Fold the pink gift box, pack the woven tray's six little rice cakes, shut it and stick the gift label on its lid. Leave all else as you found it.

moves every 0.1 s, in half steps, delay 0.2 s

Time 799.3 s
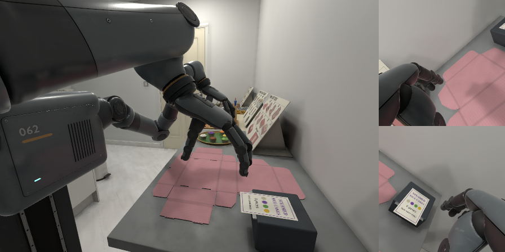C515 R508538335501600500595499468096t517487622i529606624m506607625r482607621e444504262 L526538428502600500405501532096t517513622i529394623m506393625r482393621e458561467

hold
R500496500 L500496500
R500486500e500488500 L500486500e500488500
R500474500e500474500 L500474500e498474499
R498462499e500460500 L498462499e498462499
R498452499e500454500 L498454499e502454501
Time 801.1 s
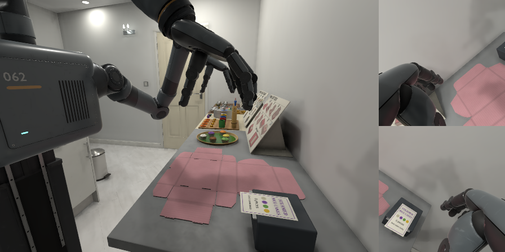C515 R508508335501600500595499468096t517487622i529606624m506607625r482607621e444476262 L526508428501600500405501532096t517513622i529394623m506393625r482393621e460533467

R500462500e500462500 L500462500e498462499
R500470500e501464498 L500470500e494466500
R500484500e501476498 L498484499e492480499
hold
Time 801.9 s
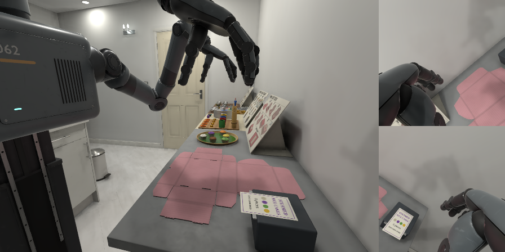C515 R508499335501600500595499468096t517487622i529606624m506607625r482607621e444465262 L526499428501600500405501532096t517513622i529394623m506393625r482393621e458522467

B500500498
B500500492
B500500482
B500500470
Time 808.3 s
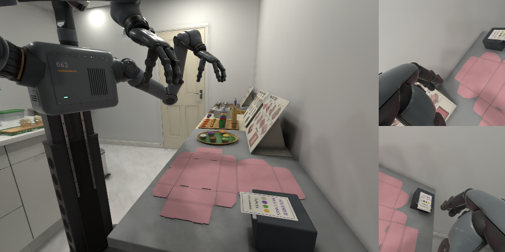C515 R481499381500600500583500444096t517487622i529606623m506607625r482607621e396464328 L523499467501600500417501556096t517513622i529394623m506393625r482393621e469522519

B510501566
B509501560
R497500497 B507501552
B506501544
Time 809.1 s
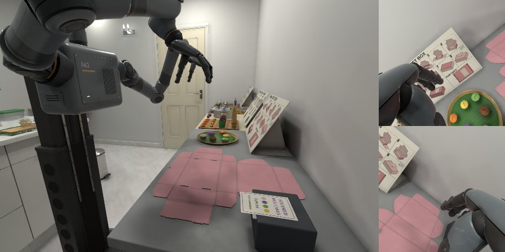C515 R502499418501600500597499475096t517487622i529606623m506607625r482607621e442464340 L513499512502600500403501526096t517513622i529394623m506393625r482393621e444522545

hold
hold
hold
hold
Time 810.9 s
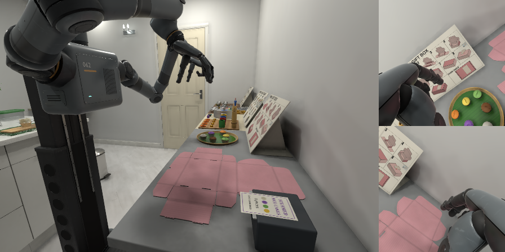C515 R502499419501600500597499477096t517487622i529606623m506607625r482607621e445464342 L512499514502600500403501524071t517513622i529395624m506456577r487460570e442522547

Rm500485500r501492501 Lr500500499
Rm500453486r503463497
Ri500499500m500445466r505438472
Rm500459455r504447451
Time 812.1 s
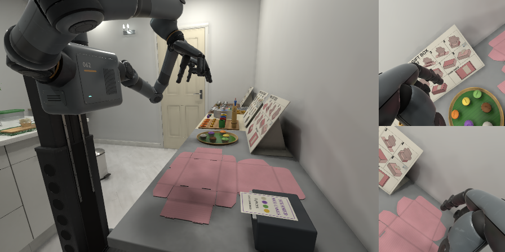C515 R502499419500600500597500477071t517487622i529605624m506544575r487540567e445464342 L512499514501600500403501524071t517513622i529395624m506456575r487460567e442522547

R481520519517496512500e496508492
R475524523521496518500e497516490
R468526529526496522500e497520490
R462526533531498526500e494522487
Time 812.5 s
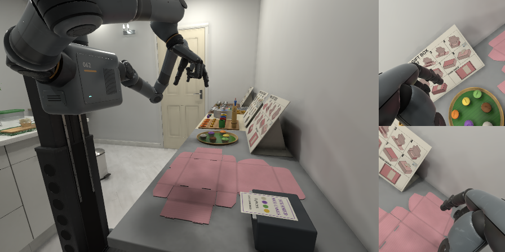C515 R499502423492599510597510479071t517487622i529605624m506544575r487540567e445466341 L512499514501600500403501524071t517513622i529395624m506456575r487460567e442522547

R458522540538500531500e493526485
R454516545543500535500e493530485
R451508546548502538500e490534481
R451496548553506542500e489536483
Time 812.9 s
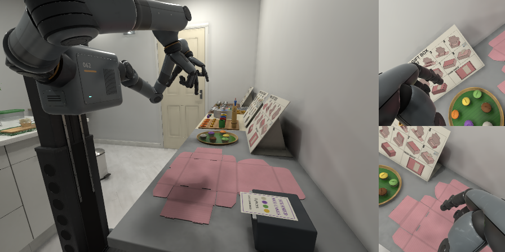C515 R490507432472590533593534486071t517487622i529605624m506544575r487540567e444471338 L512499514501600500403501524071t517513622i529395624m506456575r487460567e442522547

R455482549558510546500e486542480
R462468548561514548500e482542479
R472454543565516551500e483544481
R483440536568520554500e478550479
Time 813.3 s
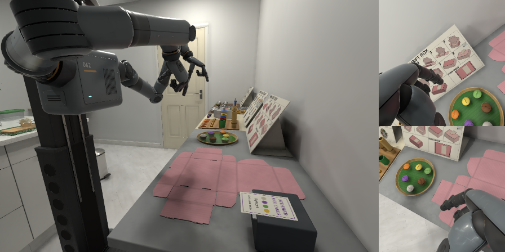C515 R480503443451558565577564501071t517487622i529605624m506544575r487540567e441478335 L512499514501600500403501524071t517513622i529395624m506456575r487460567e442522547

R499428525570524555500e477550481
R519422513571528556500e474552482
R539424499572532560500e472556483
R558432481569536561500e469558485
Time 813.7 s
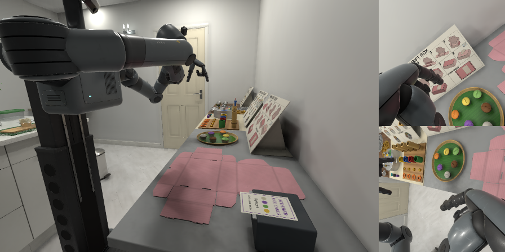C515 R478488450452500588550582527071t517487622i529605624m506544575r487540567e437487330 L512499514501600500403501524071t517513622i529395624m506456575r487460567e442522547

R576448461567540562500e468560488
R589472447561544567500e462562488
R598506433555546571500e459560490
R599542425547546576500e455560490
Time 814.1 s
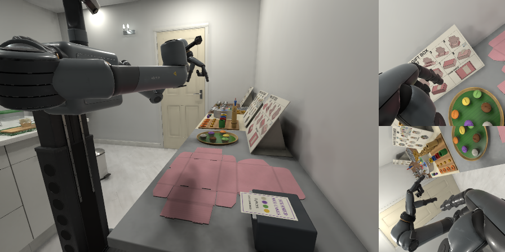C515 R493473443489443582525578558071t517487622i529605624m506544575r487540567e431499327 L512499514501600500403501524071t517513622i529395624m506456575r487460567e442522547

R594580423539546580500e455558494
R580612425531542584500e453554496
R560644428525538590500e450550497
R537662433523534595500e448548498
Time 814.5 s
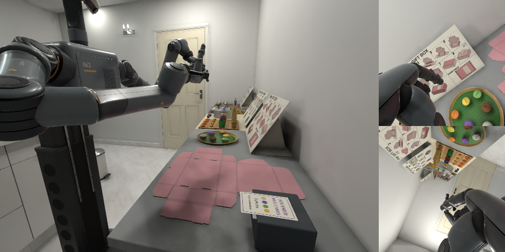C515 R516486426550432554506565576071t517487622i529605624m506544575r487540567e423510326 L512499514501600500403501524071t517513622i529395624m506456575r487460567e442522547

R510676438522530599500e446544497
R484680439521526606500e446538497
R462670435523526608500e443532499
R443652435525528609500e446524497
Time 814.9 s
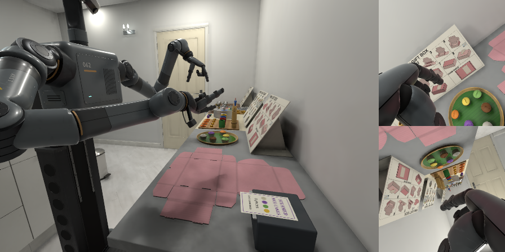C515 R523523411593478529484548587071t517487622i529605624m506544575r487540567e412519325 L512499514501600500403501524071t517513622i529395624m506456575r487460567e442522547

R430626434526530605500e448518496
R424596434525530596500e453512496
R421572435523532589500e457506495
R422552438521532584500e461504497
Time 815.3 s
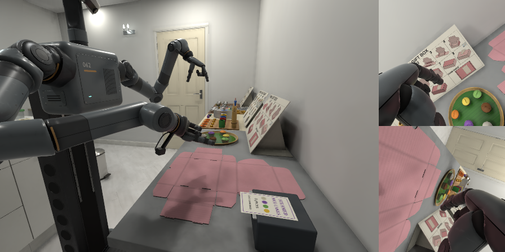C515 R508556397587549512479514597071t517487622i529605624m506544575r487540567e400525324 L512499514501600500403501524071t517513622i529395624m506456575r487460567e442522547

R425536443518530574500e465500496
R428522451514528567500e469500497
R434514459512526560500e474500497
R441506464511524553500e477498498
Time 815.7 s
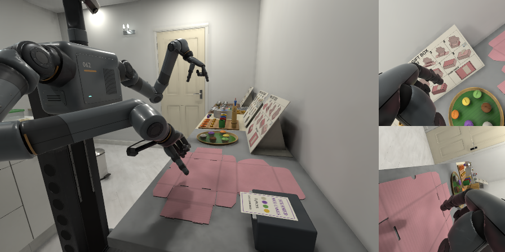C515 R489568385548587508499492600071t517487622i529605624m506544575r487540567e391526323 L512499514501600500403501524071t517513622i529395624m506456575r487460567e442522547

R450502469508520543500e480496497
R458500476504514536500e486496497
R466498481502510529500e490498498
R477496487503508520500e492500499
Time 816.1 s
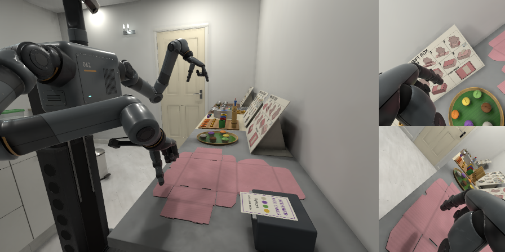C515 R475569378515598510519488597071t517487622i529605624m506544575r487540567e385526322 L512499514501600500403501524071t517513622i529395624m506456575r487460567e442522547

R486498493502506511500e496500501
hold
hold
hold
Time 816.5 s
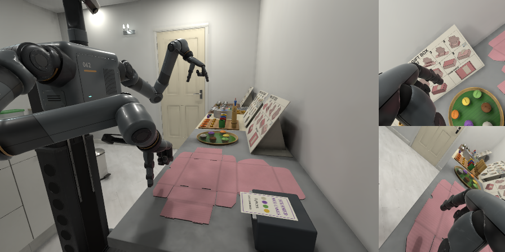C515 R470568376503599511525489596071t517487622i529605624m506544575r487540567e383525322 L512499514501600500403501524071t517513622i529395624m506456575r487460567e442522547

R500504500t500502501i500499501 L496516488500510500500t500498501i500501501e483504507
R500508500i500497502 L491534473498522499500i500504502e466506513
R500508500i499494502 L488546464498530499500i499506502e455504520
R500508500t500507502i499487503m500500498r500500498 L486550461496534499500t500493502i499513503m500500498r500500499e457510512
R500510500t500504501i500499500m500500499r500501500 L485554459496536499500t500495501i500501500m500500499r500500501
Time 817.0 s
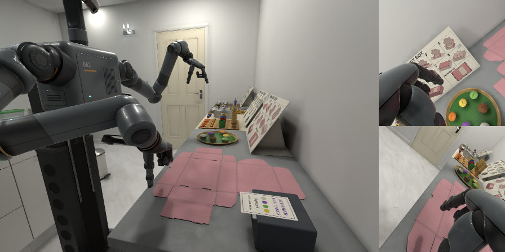C515 R470569376503599511525489596069t517489622i529604624m506544575r487540567e382525322 L512502512502600500405502531069t517511622i529396624m506456575r487460567e438522548

R500512500t500510502i500499500r500500499 L486556457496536499500t500491502i500501500r500500499
R500512500t500520503i500490501m500500498r500500498 L488558457498536499500t500481503i500509501m500500498r500500498
R502510501t500503500i501504498m500500501r500500501 L488558457496538499500t500497500i501496498m500500501r500500501
R501510503i501508497 L486556457496538499500i501492497r500500501
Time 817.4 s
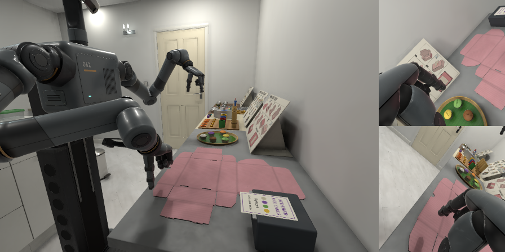C515 R470571376503599511525489596057t517495624i528593627m506544574r487540566e382526323 L509514503502600498416503555057t517505624i528407627m506456574r487460567e431526548

R499510502t500494498i501510497 L485554459496536499500t500506498i501491497
R500510500t499499499i500502497 L485554459497536497500t500501499i500500497
R500510500t500504500i501503499m500500499r500500499 L485556459499536497500t500498499
R500510500t500500499i501508498m500500501r500499500 L485556459498536499500t500497499i500503496
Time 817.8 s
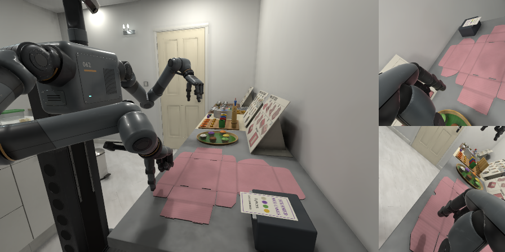C515 R470574376503599511525489596051t517500624i528591627m506544575r487540567e382527323 L506526493502600495435505576052t517500624i528407627m506456575r487460567e427532546

R500512500t500503498i500503498m500500501 L485554459496538499500t500496497i500503495
R500512500t500503496i499493497m500500501 L485554459496538499500t500494493i500505493
R500510500t500506494i499491496 L485556459498536499500t500495493i500504493
R499510502t500507496i499491496m500500499r500501500 L484556456498536499500t500496493i500504494
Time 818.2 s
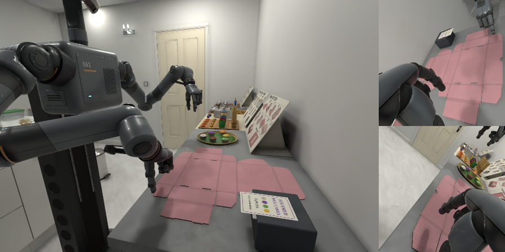C515 R470576376503599511525489596052t517502623i528597626m506544575r487540567e382528324 L503538484502600493458507590046t517497623i527413622m506456575r487460567e425535543

R499510502t500513496i499490502m500500497r500501498 L482556455496536499500t500495499i500503500
R500510500t500500497i500501500m500500499r500501500 L483554458496536499500t500487499i499512498m500500498r500500498
R500510500t500499494i500499493m500500501 L485554459498536499500t500496494i500504494m500500501r500500501
R501510503t500498495i500501493r500500501 L486556457498538499500m500500501r500500501
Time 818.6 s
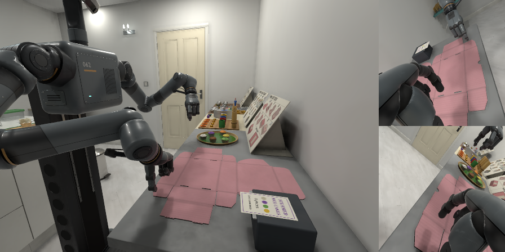C515 R470578376503599511525489596035t517512618i527584622m506544574r487540566e382528325 L500550475500600491484509598037t517490615i527418615m506456575r487460567e426537541

R502510501t500503494i500499493 L485560459497536497500t500502494i500498496m500500501r500500501
R501510498t500504495i500497493 L488566462497532497500t500498497i500502499
R500510500t500504496i500496493 L489574466498528499500t500496498e511518474
R499508502t500503498i500495495 L492574476498518499500t500499499i500503499
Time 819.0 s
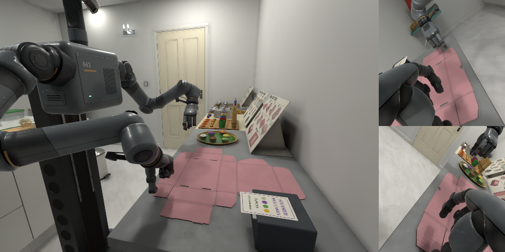C515 R471581376503599511525489596034t517512611i527583616m506544575r487541567e383529325 L497562466499599489512511599029t517485609i527423609m506456575r487460567e430539537

R500508500t500503499i500497499m500500499 L495570485498508499500t500494499i499507498m500500497r500500498
R499508502t500510498i499490497m500500497r500500498 L498556495t500499500i500502500m500500499r500500499
R499508502t500502500i500497500m500500499r500499500 L498542499t500495499i500504499m500500498r500500498
Rt501506499i500494498m500500499r500500499 L500522500t500501501i500497501m500500502r500500501
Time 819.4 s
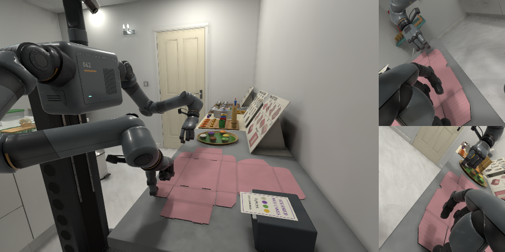C515 R471583376503599511525489596027t517517607i527577609m506544575r487541567e383530325 L495578460497599488526512596023t517482607i526428608m506456574r487460566e431542533

Rt500497501i500502501m500500502r500500501 L500506500
L500500500
Lt500501500
R497502501 L499502502
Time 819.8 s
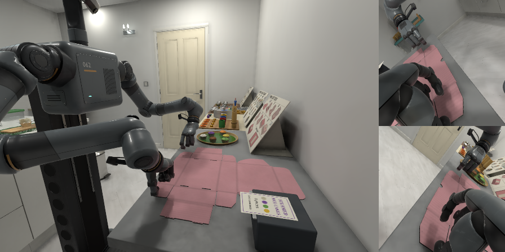C515 R471584377503599511525489596018t518523607i526571608m506544574r487540566e383530326 L495584460497599488526512596021t517480608i526428609m506456575r487460566e430543532

R498516499 L500516500
R497532497 L499530497
R499534497 L499534496
R501528503 L498528495
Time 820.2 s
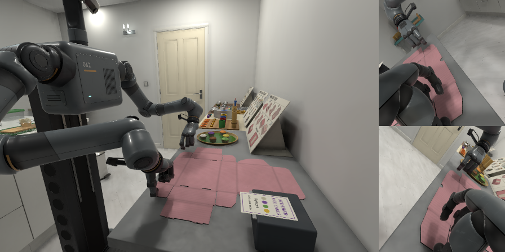C515 R470585377503599511525489596023t517519608i526573609m506544575r487540567e382531326 L495585460498599488526512596022t517480608i526427609m506456575r487460567e430543532

R502518507 L498516493
R503506510 L497504490
R502504511 L498502489
R504502512 L498502487t500501500
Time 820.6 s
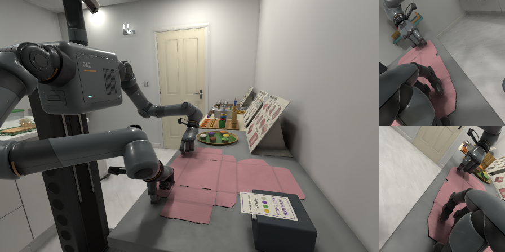C515 R471591377503599511525489596023t517519607i526573609m506544575r487540567e383532327 L495591459498599488526512596022t518481607i526427609m506456575r487460567e430544531

R503502510 L499500491
R501500509 L498500493t499500500
R502496507 L498496495
R502490507 L498490495500500500500t499498500
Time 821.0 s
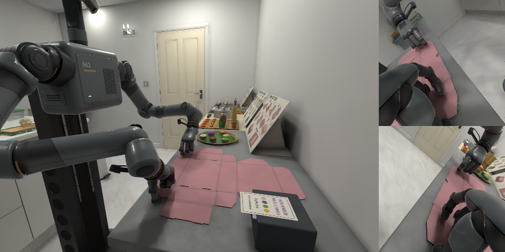C515 R471590378503599510526489596024t518518608i526573609m506544575r487540567e384533328 L494590457498599489526512596025t518483608i526427609m506456575r487460567e430544530

R504484508t500502499 L500484494t499497499
R504480508t500503499 L498480493
R503476510 L497476490t499496498
R503472514t500504498 L495472485t500495498
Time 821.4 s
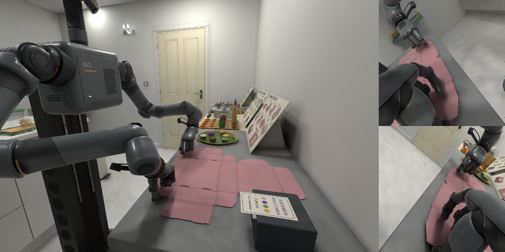C515 R471589379503599510526489596025t517517609i526573609m506544575r487540567e384533328 L494589457498599489525511596026t517484609i526427609m506456575r487460567e430544530

R505468521 L493466478
R507466528t499506497 L492464469t500494498
R509468535502498501500 L490468462
R509474539t499507498 L489476460t500493498
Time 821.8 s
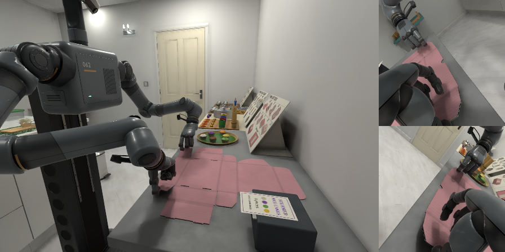C515 R472583380503599510526490596026t518516609i526573609m506544575r487540567e384531327 L494583455498599489525511596026t517484608i526427609m506456575r487460567e431544531

R510484544t500506499 L488484457t501493499
R511492546 L489492454
R512502549 L487500453
R512510549 L487508455e501516475
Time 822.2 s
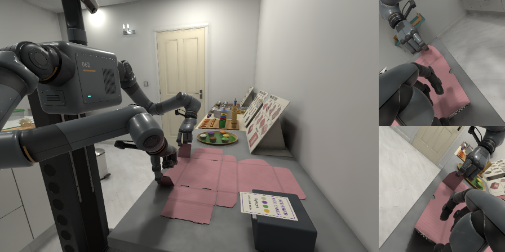C515 R473576387504599510525490596023t517519606i526573609m506544575r487540567e388531327 L492576449499599489525511596022t516480606i526427609m506456575r487460567e434544529

R513516545t501500502 L490512458t501500501
R513512541503500499500t501498502i500498500 L490512462496500501500t500503501i500502500
R507520534510500497500t501501501i500497499m500500499r500500499 L488520468490500503500t500500501i500503499m500500499
R505526527515500495500t500506499i499493498m500500497r500500497 L492528476486500503500t500495500i499507498m500500497r500500497
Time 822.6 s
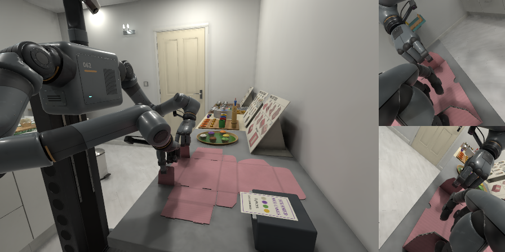C515 R476577396502599510525489596020t517522606i526573609m506544575r487540567e393535330 L490576439498599489526511596019t518477606i526427609m506456575r487460567e435546524

R503532520522502493500t500503499i500497499 L493532483479500505500t500498500i500503499
R504532512524502494500t500503500i500498500m500500497r500500498 L496530488476498506500t500498500i500503500m500500497
R502528507521500495500i500499500 L498528493479498505500t500499500
R501518503515498495500t500502500i500498500m500500498r500500498 L501520498484500503500t500497500i500502500m500500498r500499498
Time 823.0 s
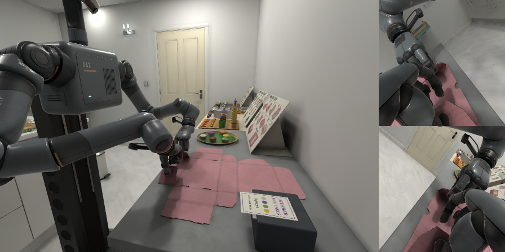C515 R477582403505598520525479595014t517525606i526568607m506544573r487540564e393539334 L488582433495598479525522594014t517475607i526432607m506456573r487460564e432549521

R497494490501500498500t500503500i500497500m500500497r500500497 L504494508498500499500t500502501i500498501m500500503r500500503
R497464480486500503500t499494501i500505501m500500504r500500504 L506464519514500497500t499506501i500495501m500500504
R496440469476500506500t499490501r500500505 L509438529524500494500t499509502i500494501
R501432462474500508500t499492501i500504501 L518432534526500492500t500506501i500497501
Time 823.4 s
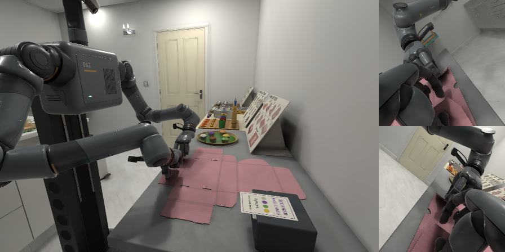C515 R478585403508595530524469592011t518527606i526566608m506544570r487540562e390540336 L488585433493595469524532592012t518473607i526433608m506456571r487459563e430550521

R525452447478500507500t500496500i500503500 L546450531521500495500t500503500i500497500
R555478437488500504500i500502500 L577476528513500498500t500500499
R574498429495500502500 L598496523506502500500
R581506429t501500500 L607504522
